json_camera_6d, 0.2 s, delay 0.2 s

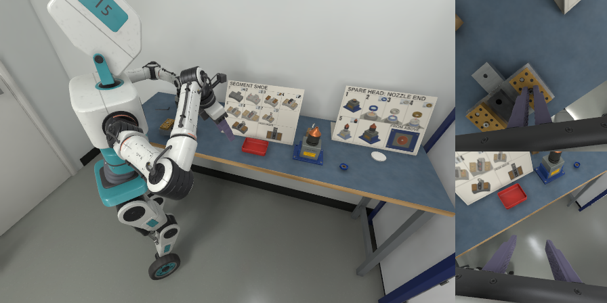R -5 -73 822, 36 53 77, 52 57 -64, 64. L -225 -148 1229, 0 75 66, 66 50 -56, 10. Base. Camera 779, 0 -75 -67
{"right": {"position": [-0.005, -0.073, 0.822], "rotation": [0.772, -0.632, 0.068, 0.521, 0.568, -0.637], "gripper": 0.064}, "left": {"position": [-0.225, -0.148, 1.229], "rotation": [0.751, -0.437, 0.495, 0.661, 0.501, -0.559], "gripper": 0.010}, "base": [0.000, 0.000, 0.000]}

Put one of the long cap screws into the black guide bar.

{"right": {"position": [-0.005, -0.073, 0.822], "rotation": [0.772, -0.632, 0.069, 0.521, 0.568, -0.638], "gripper": 0.064}, "left": {"position": [-0.224, -0.151, 1.228], "rotation": [0.750, -0.440, 0.494, 0.661, 0.501, -0.558], "gripper": 0.025}, "base": [0.000, 0.000, 0.000]}
